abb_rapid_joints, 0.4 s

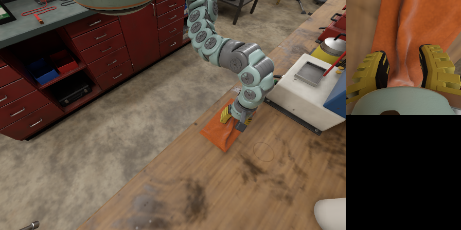R joints 26 11 31 16 53 -36 52, 429 -351 36, -1 1 -100, -98 21 1, 44. Torso joints 737. Camera 202 -629 522, -1 52 -85, 100 2 0
MoveAbsJ [25.6,10.5,31.4,15.8,52.6,-35.9,51.9], vmax, fine, tool0;
g_MoveTo 44.1;
Set_torso [736.8];

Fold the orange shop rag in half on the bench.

MoveAbsJ [24.1,10.4,30.2,14.2,49.4,-34.1,48.7], vmax, fine, tool0;
g_MoveTo 61.6;
